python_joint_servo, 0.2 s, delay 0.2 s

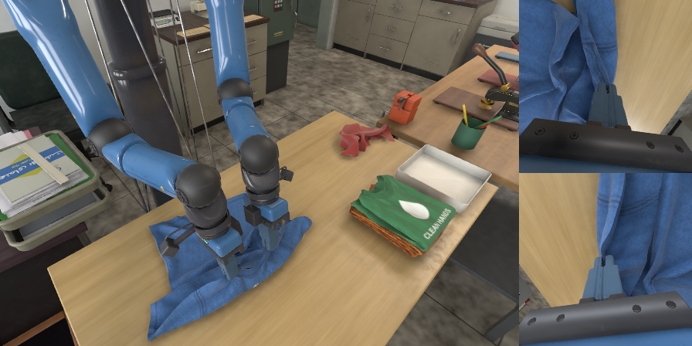R joints -12 16 89 1 -92 -82, 572 -105 83, 23 7 -97, -97 -6 -23, 3. L joints -25 20 83 -4 -90 -61, 566 6 81, 24 -3 -97, 97 9 24, 3. Torso joints 724. Base. Camera 872 -259 650, -59 45 -66, 60 80 0
right.servo_j([-0.211, 0.281, 1.561, 0.022, -1.604, -1.424])
right.gripper.move(0.003)
left.servo_j([-0.439, 0.351, 1.453, -0.075, -1.567, -1.057])
left.gripper.move(0.003)
torso.move(0.724)
base.move(0.000, 0.000, 0.000)

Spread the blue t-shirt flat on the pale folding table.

right.servo_j([-0.203, 0.336, 1.428, 0.013, -1.443, -1.438])
right.gripper.move(0.000)
left.servo_j([-0.413, 0.432, 1.277, -0.105, -1.408, -1.066])
left.gripper.move(0.000)
